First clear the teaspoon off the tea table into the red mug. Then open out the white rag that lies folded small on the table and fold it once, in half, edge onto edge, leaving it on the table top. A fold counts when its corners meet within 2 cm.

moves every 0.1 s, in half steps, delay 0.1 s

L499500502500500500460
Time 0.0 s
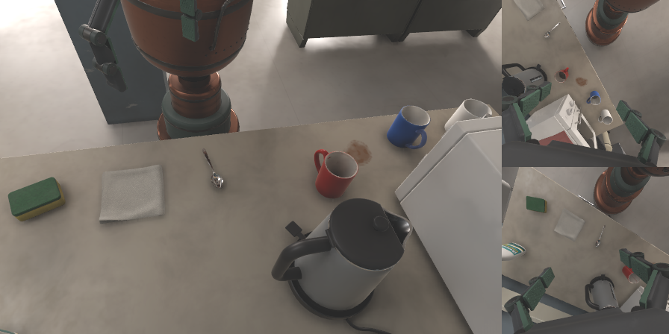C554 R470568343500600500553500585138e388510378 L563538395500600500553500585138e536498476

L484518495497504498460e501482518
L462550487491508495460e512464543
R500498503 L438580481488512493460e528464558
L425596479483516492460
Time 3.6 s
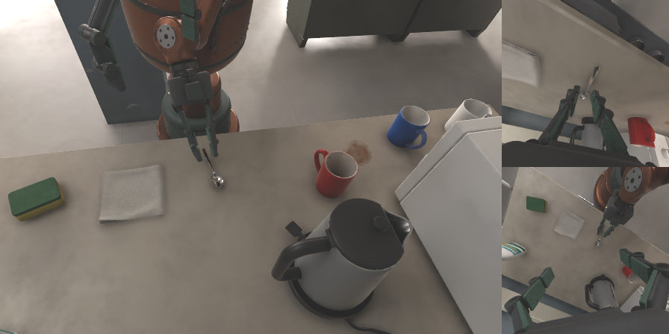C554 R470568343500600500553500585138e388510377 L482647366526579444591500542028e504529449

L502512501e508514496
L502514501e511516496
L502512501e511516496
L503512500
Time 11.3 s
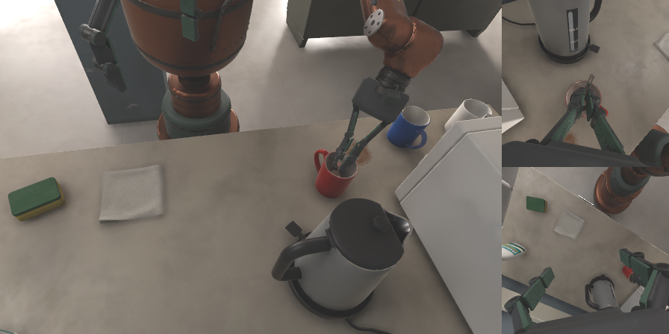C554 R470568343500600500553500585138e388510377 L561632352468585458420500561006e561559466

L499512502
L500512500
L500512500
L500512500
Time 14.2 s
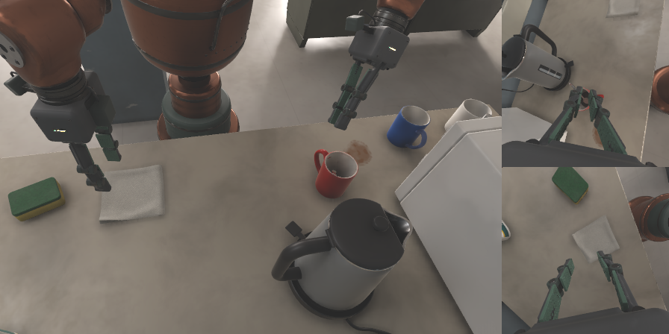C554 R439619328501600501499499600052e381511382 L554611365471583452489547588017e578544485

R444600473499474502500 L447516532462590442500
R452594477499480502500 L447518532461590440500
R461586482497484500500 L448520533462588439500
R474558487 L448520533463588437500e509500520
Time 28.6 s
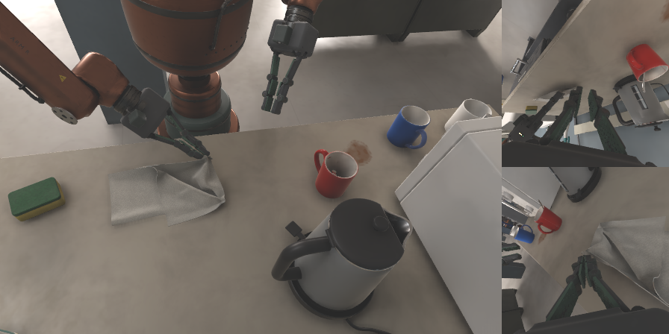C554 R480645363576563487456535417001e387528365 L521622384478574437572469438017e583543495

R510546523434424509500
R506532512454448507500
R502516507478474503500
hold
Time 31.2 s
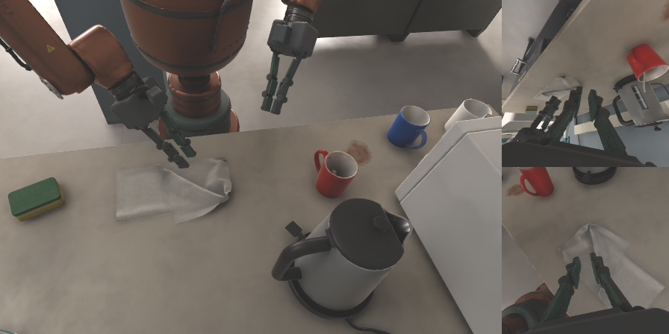C554 R470640355549585480466497406025e394509374 L521622384478574437572469438017e583543495

R501498434516544531500
R502496424524552534500
R504498418531556535500e620484494
R505504417537556534500e589518472
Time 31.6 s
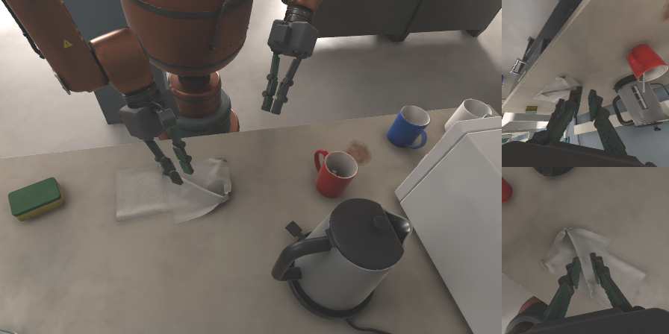C554 R470640342522595480439498421025e423499374 L521622384478574437572469438017e583543495

R503516423535550530500e553552450
R502538437528536522500e526572439
R498550458520522513500e509576443
R497540478e502552463
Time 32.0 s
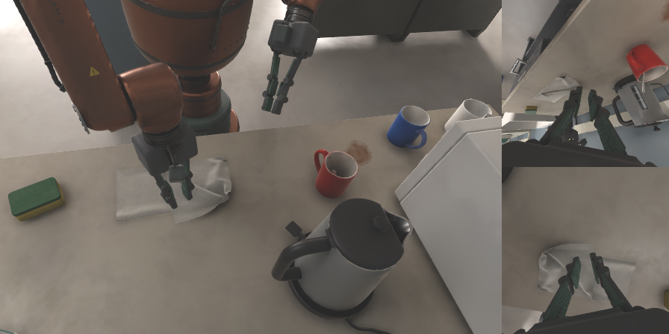C554 R471643330503600495421499439025e430506367 L521622384478574437572469438017e583543495

R499518492502504501500e498522486
hold
hold
R500498500
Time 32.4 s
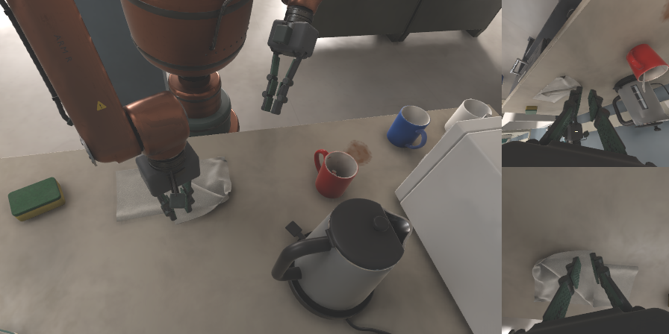C554 R471648327500600500418500443025e430513362 L521622384478574437572469438017e583543495

hold
hold
R499498502
hold
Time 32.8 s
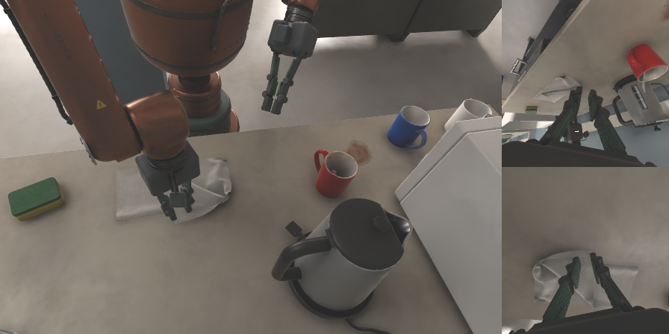C554 R471648327500600499418500443025e430513362 L521622384478574437572469438017e583543495

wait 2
R500502500
R500506500
R501510498e499512492
R501512498e495514491
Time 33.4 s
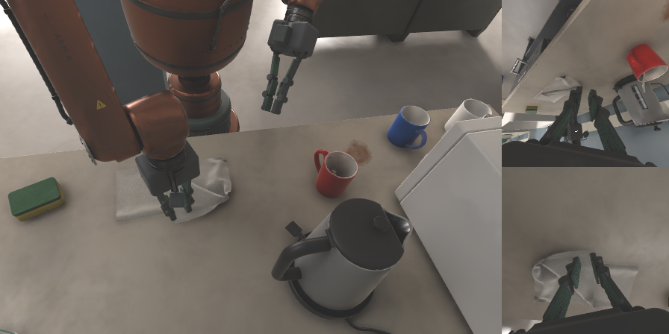C554 R471649326500600499418500443025e430513362 L521622384478574437572469438017e583543495

R501512498e493516489
R501512498e496514492
R503512500e499514492
R500514500e499514492
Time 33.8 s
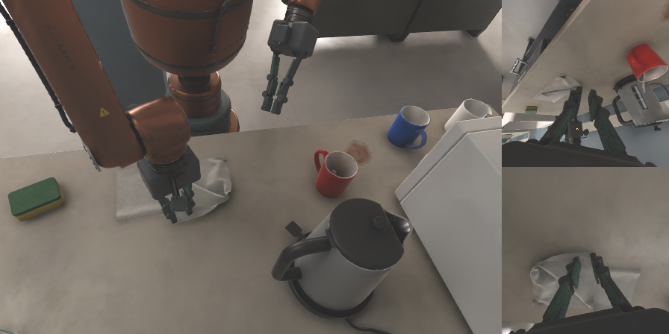C554 R471651326500600500418500443025e429516360 L521622384478574437572469438017e583543495

R500512500e496514492
R499514502e496514492
R500512500e496514492
R500512500e498512493
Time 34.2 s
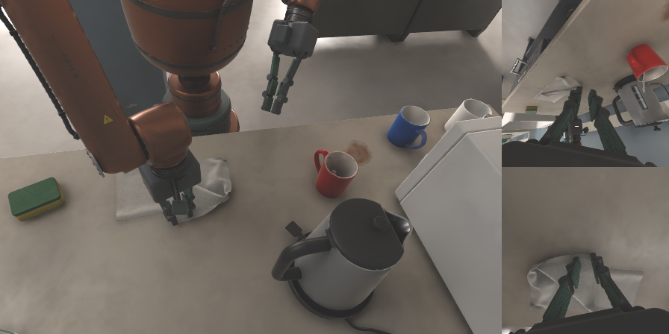C554 R471654326500600499418500443025e429518359 L521622384478574437572469438017e583543495

R500500500e502498501
hold
hold
hold
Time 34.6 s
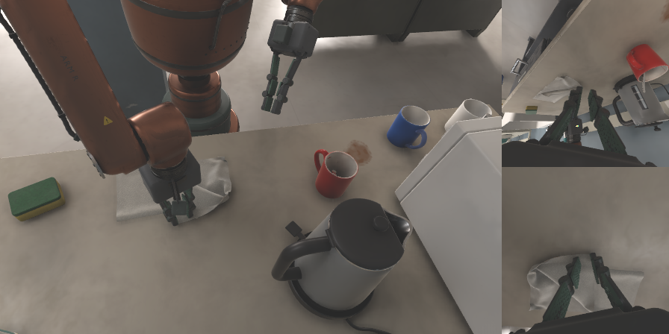C554 R471654326500600500418500443025e429518359 L521622384478574437572469438017e583543495

hold
R499500502
R499500502500500500490
R499502502500500500490
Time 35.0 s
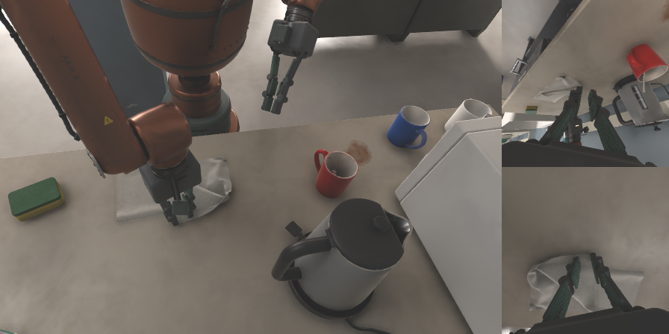C554 R471654326500600499418500443025e429518359 L521622384478574437572469438017e583543495

R499504502500500500490e495508496
R500502500500500500492e494508495
R500500500500500500493
R500500500500500500495
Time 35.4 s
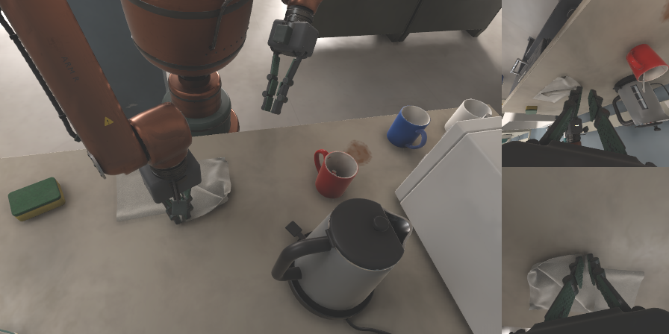C554 R471654326500600500418500443010e428519358 L521622384478574437572469438017e583543495

hold
hold
hold
hold
R509476495496488502500
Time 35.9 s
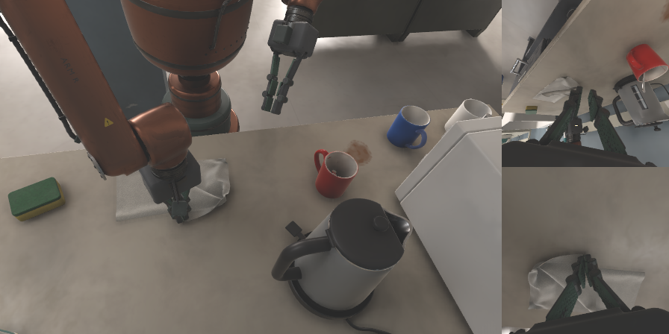C554 R471654326500600500418500443002e428519358 L521622384478574437572469438017e583543495

R519454489493476502500e483486509
R531438481490462503500e477486510
R533442478489456504500e476494504
R540450473486450504500e495494503
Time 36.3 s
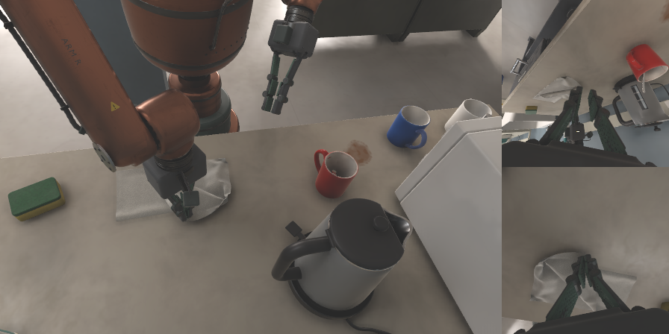C554 R475645323499600494431496428002e424517360 L521622384478574437572469438017e583543495

R546456468485444506500
R550462466483440505500
R550466466483438505500
R552478464483438505500
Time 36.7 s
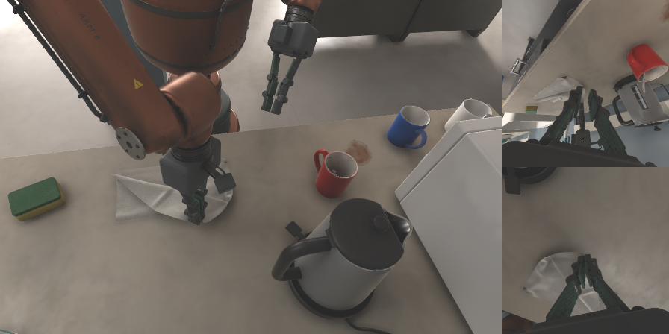C554 R483639318500599486456487411002e426516360 L521622384478574437572469438017e583543495

R552490464483438505500
R556502462483438505500
R556510462483440505500
R551518462485442503500
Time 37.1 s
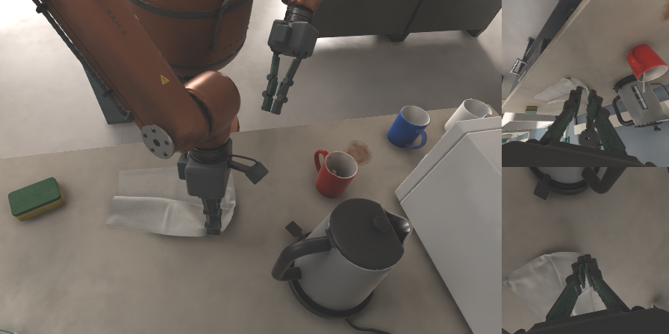C554 R492637311504597477494477403002e431517360 L521622384478574437572469438017e583543495

R544528461485444503500
R533540462488452503500
R523550462489462501500
R514558463490468500500
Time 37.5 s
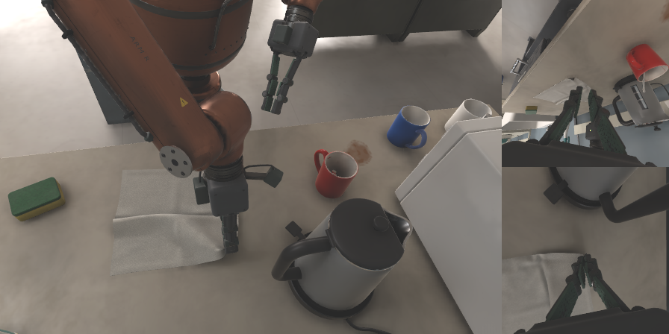C554 R500643304510595471526469408002e436522357 L521622384478574437572469438017e583543495

R512558466493472499500e526538487
R506540477496480499500e525522494
Re516506500
R500502497
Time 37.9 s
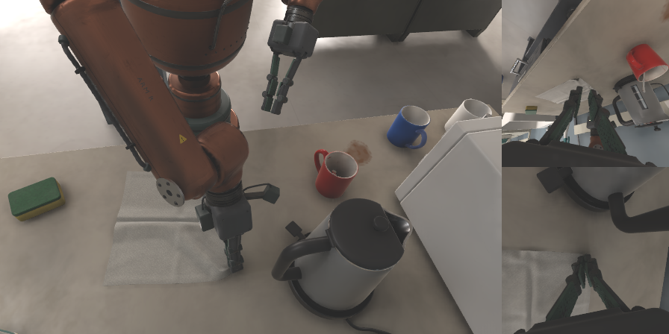C554 R502652299514594470540466415002e441529355 L521622384478574437572469438017e583543495

R500498500498500499500
hold
hold
hold
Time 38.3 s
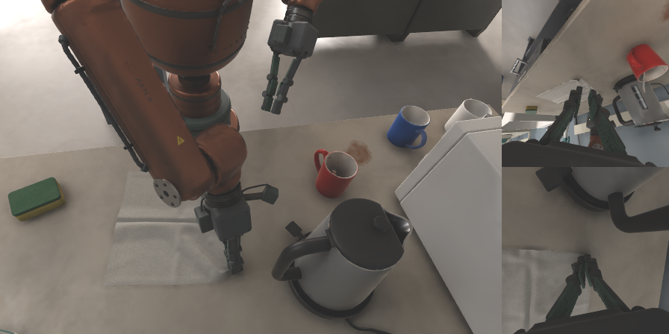C554 R502652298515594469540466415002e441529355 L521622384478574437572469438017e583543495

R499498502500500500520
hold
hold
hold
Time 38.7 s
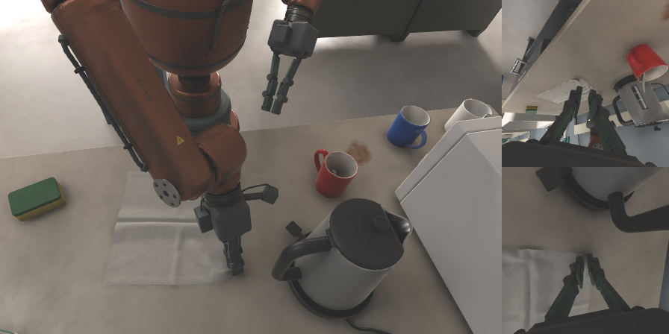C554 R502652299515594469540466415014e441529355 L521622384478574437572469438017e583543495

hold
hold
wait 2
R498478486 L500500500500500500492
R496456473500502500500
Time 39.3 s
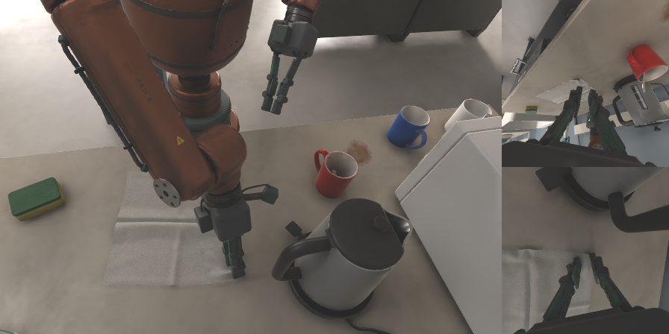C554 R502652299515594469540466415023e441529355 L521622384478574437572469438017e583543495

R487442469504516495500
R476444478512534492500 L499498502
R462460487521558483500
R451478497527578478500
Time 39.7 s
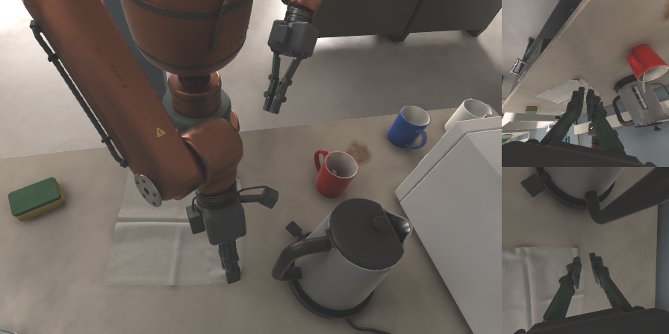C554 R498642293514595472522470407023e434526355 L521622384478574437572469438008e583543495

R443492501532590477500
R445494502534594476500
R443496501534596476500
R443496503534596476500
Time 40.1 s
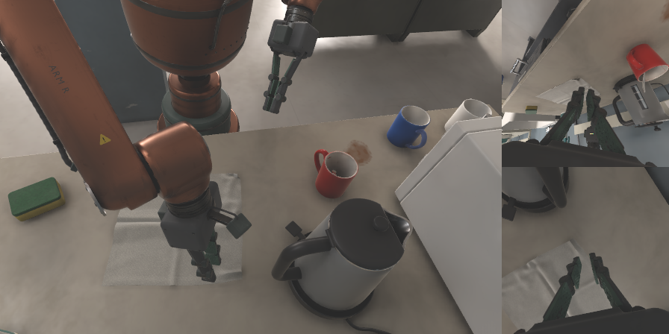C554 R489641293515597483471488405023e428526355 L521622384478574437572469438008e583543495

R442496502536594477500
R443494503537594476500 L497502498
R445494502537594476500 L485516480505496504500
R445494502539594477500e442510505 L471530459511492506500
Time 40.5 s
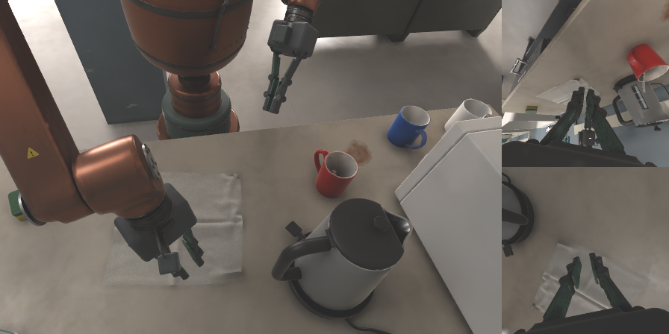C554 R478640294524597495419517445023e415528355 L520623383478575437573470438008e583543494

R445496502539592477500 L460540445517488508500
R444496499542592477500 L457542438517486508500
R445496502542592477500 L458542441517486508500
R445492502543590478500 L459542442514486508500
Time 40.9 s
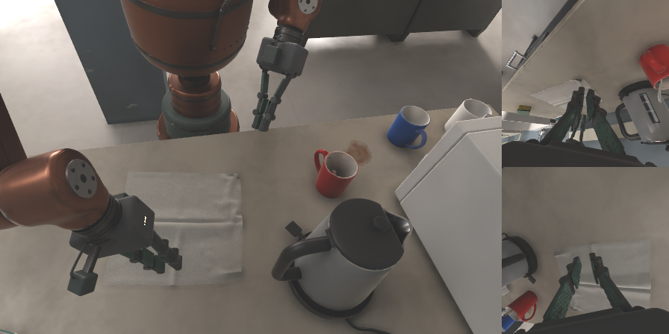C554 R469639294535594501407535497023e406530356 L514629374478579443578479441008e576544483

R448492504544588477500 L459542442514488508500
R449496503544586477500e409566517 L459542442514488508500e434518432
R446500503547586476500e384596536 L458540441517488508500
R440496501551594474500e397580543 L459540442517486508500
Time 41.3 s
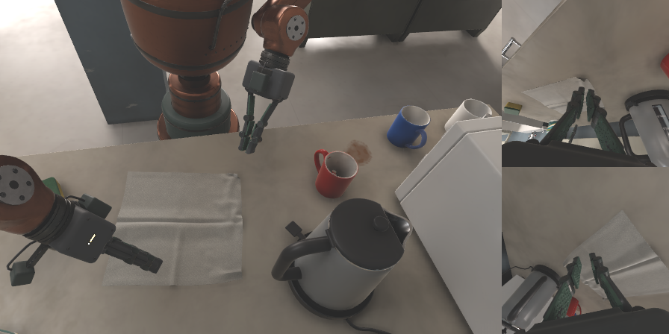C554 R460638294550587502428540557023e385543360 L505638361477583450584490446008e561548467

R435494502555600472500e394584553 L464542446514486508500
R442492502552588473500e419562550 L462542452511488506500
R446506500548580475500e431562548 L471546459509492505500
R449524500544572477500e445552543 L479544468505494504500
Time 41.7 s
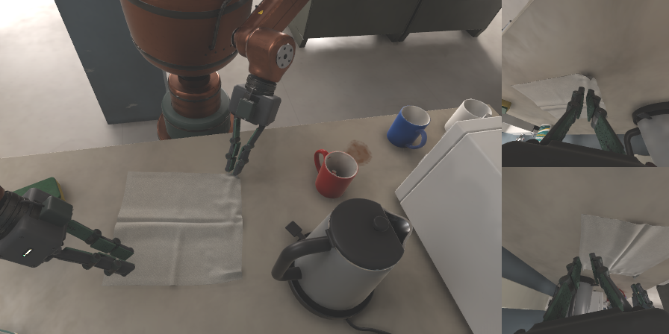C554 R448638294564577496480521596023e368556369 L499646352477586455588499452008e549556458

R452548500537562479500e458552536 L488532480
R455562502532552482500e469552526 L493516492500498500500
R470550502520534488500
R486524502 L500498500
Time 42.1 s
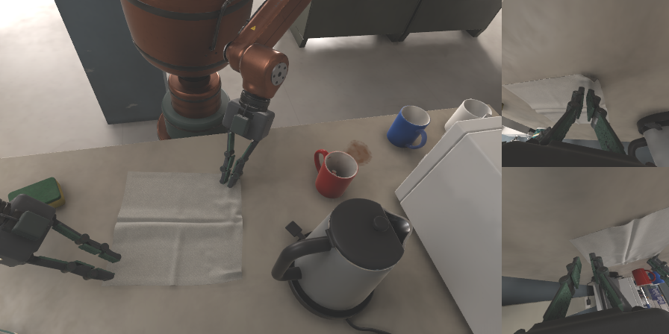C554 R441646294569571489513502599023e362563374 L497651350477587456588500453008e546560456

hold
R500500500502500501500
R502500501
hold
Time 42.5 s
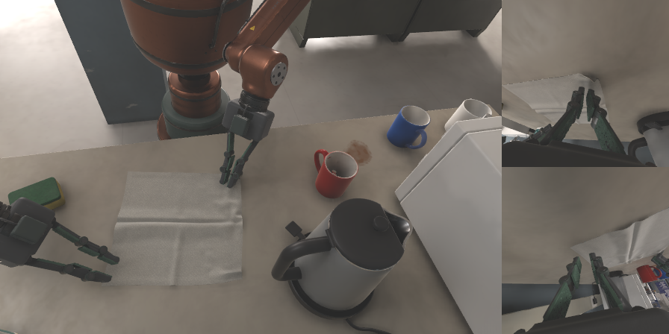C554 R440648293570571488517500599023e361566375 L497651349477587456588500453008e545560455

hold
hold
R502496501 L502498501
hold
hold
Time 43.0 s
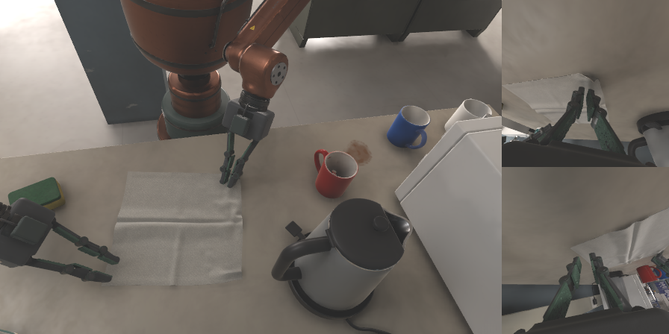C554 R440648294570571489517499599023e361566375 L497651349477587456588500453008e545560455

L502498501
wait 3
R500500503
R500506500
R498510499
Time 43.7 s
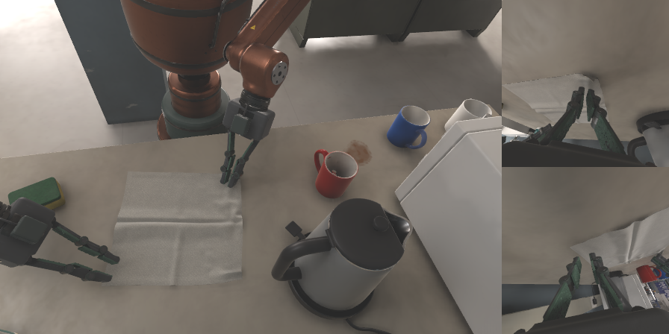C554 R440649294570571489517499599023e361566375 L498650349477587456588500453008e546559456

R497512498
R497512498
R497512498
R498510499
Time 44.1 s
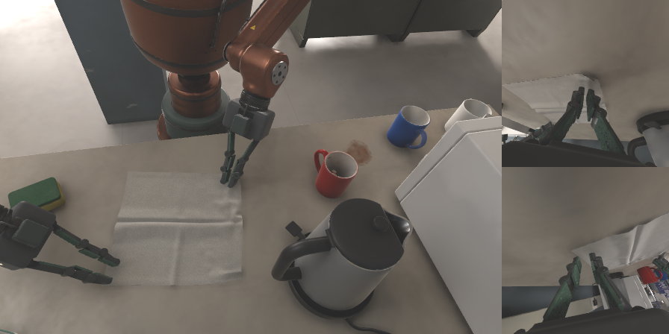C554 R439651293570571489517499599023e362568375 L498650349477587456588500453008e546559456

R499512502
R499512502
R499512502
R500512500
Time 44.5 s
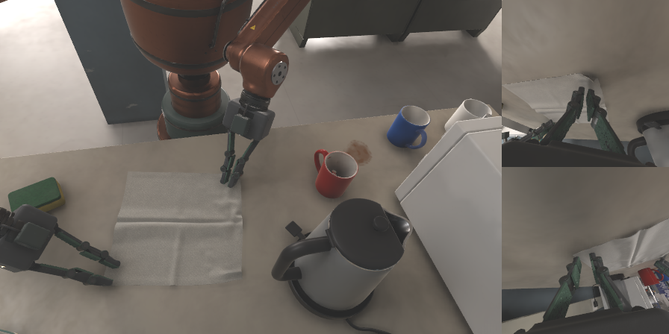C554 R439653293570571489517499599023e362569374 L498650349477587456588500453008e545559456

R502512501
R499498502
R499498502
hold
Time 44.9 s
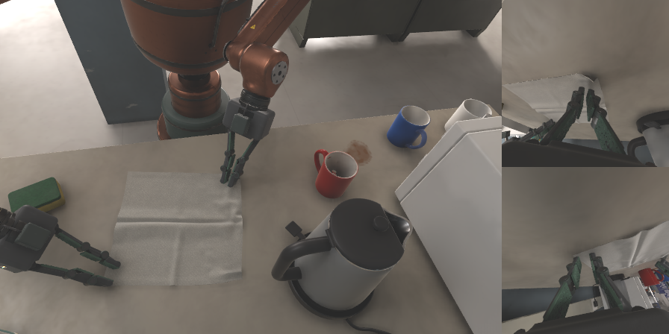C554 R439653293570571488517500599023e362570374 L498650350477587456588500453008e545559456

hold
hold
hold
R502500501500500500490
R502502501500500500490
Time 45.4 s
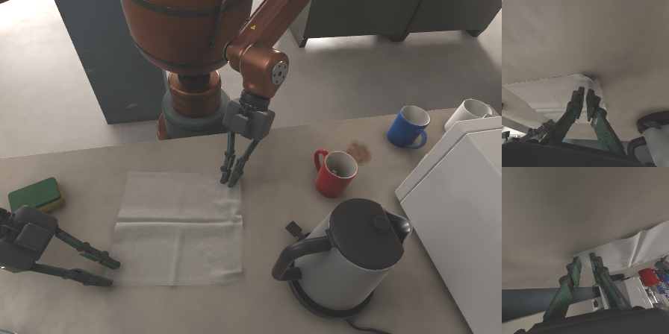C554 R439653293570571489517500599023e362570374 L498650350477587456588500453008e546559456

R500502503500500500490
R499502502500500500492
R499500502500500500494
hold
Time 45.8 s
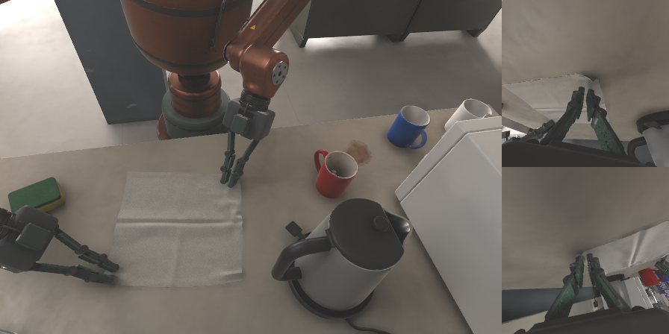C554 R439654293570571489517500599005e362570374 L498650350477587456588500453008e546559456

R502500501
hold
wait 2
L505506507
L508512512
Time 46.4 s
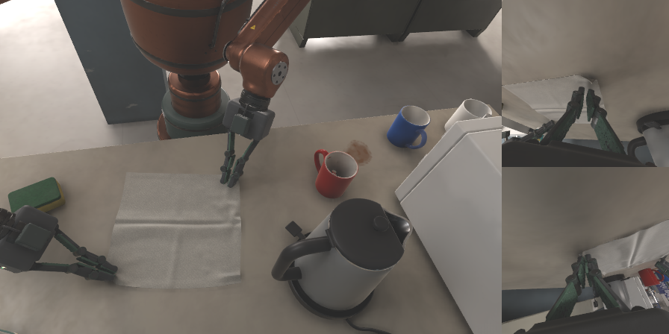C554 R439654293570571488517500599003e362570374 L498651350477587456588500453008e546559456

L514512521
L516506525
L518502529
L519500528
